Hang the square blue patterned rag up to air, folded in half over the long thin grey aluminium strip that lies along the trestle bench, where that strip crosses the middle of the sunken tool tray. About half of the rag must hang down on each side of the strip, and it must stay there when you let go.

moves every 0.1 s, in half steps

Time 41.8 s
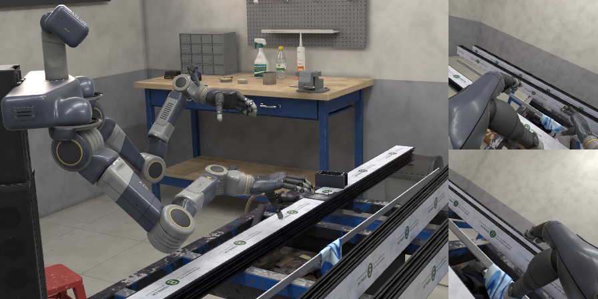C514 R545650697568573502573432492096t515488623i521602625m504606626r487607622l472605602e464641624 L507600770531550419405518474096t515512623i521394624m504394625r487393622l472396602e432644777

R474442508486500484500e513488506
R483462503492500489500e510492504
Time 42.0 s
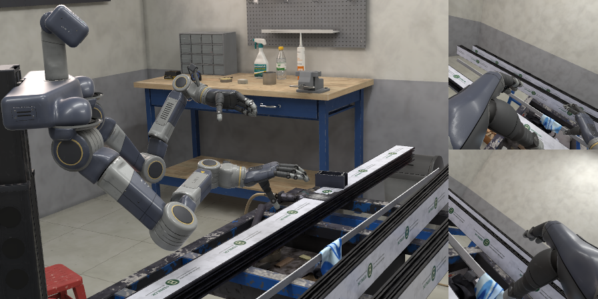C514 R542643698573569498569427496096t515488623i521602625m504606626r487607622l472604602e465640624 L507600770531550419405518474096t515512623i521394624m504394625r487393622l472396602e432644777

R492480501
hold
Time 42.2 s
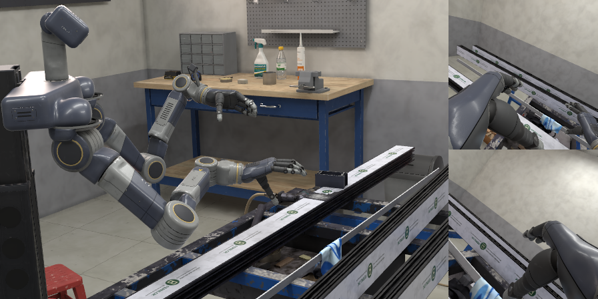C514 R541640698574567497567426498096t515488623i521602625m504606626r487607622l472604602e466639624 L507600770531550419405518474096t515512623i521394624m504394625r487393622l472396602e432644777

hold
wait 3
R496500497
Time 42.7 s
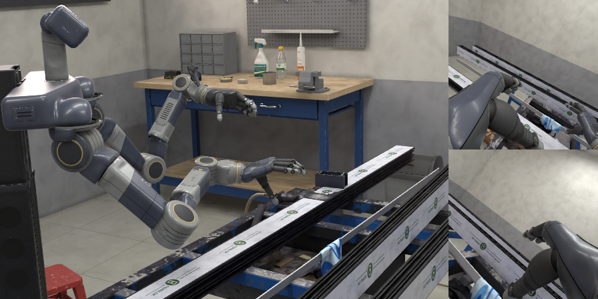C514 R541640698574567497567426497096t515488623i521602625m504606626r487607622l472604602e466639624 L507600770531550419405518474096t515512623i521394624m504394625r487393622l472396602e432644777

hold
hold
